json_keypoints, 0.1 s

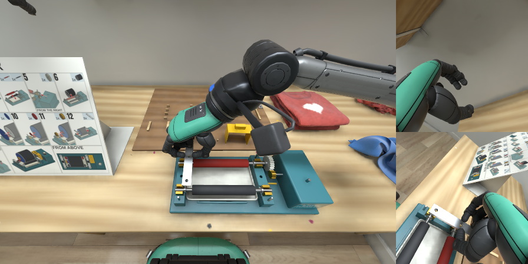R 353 22 108, -4 2 -100, 2 100 2, 6, tips 18 32 107, 18 61 108, 7 44 63, -10 43 57, -22 41 52. L 574 336 353, 48 9 -87, -86 -15 -49, 38, tips 15 -20 125, 24 -73 125, 6 -73 125, -10 -40 66, -21 -39 59. Base. Head 0 34. Camera 200 0 375, 65 0 -76, 0 -100 0
{"right": {"points": [358.2, 19.4, 228.2, 353.0, 9.1, 108.0, 353.5, 34.8, 108.5], "thumb": [17.6, 31.8, 106.8], "index": [18.0, 60.6, 107.8], "middle": [6.6, 44.4, 63.4], "ring": [-10.1, 42.9, 56.5], "little": [-21.7, 41.2, 51.9]}, "left": {"points": [515.9, 324.2, 457.1, 548.9, 331.1, 338.3, 598.6, 339.9, 366.8], "thumb": [14.8, -20.3, 124.7], "index": [23.7, -73.4, 125.1], "middle": [6.2, -73.3, 125.3], "ring": [-9.5, -40.2, 66.4], "little": [-21.0, -38.8, 59.2]}, "base": [0.0, 0.0, 0.000], "head": [0.001, 0.600]}

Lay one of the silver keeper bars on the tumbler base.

{"right": {"points": [341.9, 39.2, 203.9, 336.8, 32.5, 83.8, 337.2, 52.5, 84.3], "thumb": [17.8, 35.3, 104.8], "index": [18.3, 55.9, 105.3], "middle": [6.6, 44.4, 63.3], "ring": [-10.3, 43.2, 56.3], "little": [-21.1, 40.3, 52.7]}, "left": {"points": [515.8, 324.3, 457.1, 548.9, 331.2, 338.4, 598.5, 340.0, 366.8], "thumb": [14.7, -20.4, 124.7], "middle": [6.2, -73.6, 125.3], "ring": [-9.6, -40.3, 66.4], "little": [-20.8, -38.8, 59.2]}, "base": [0.0, 0.1, 0.000]}
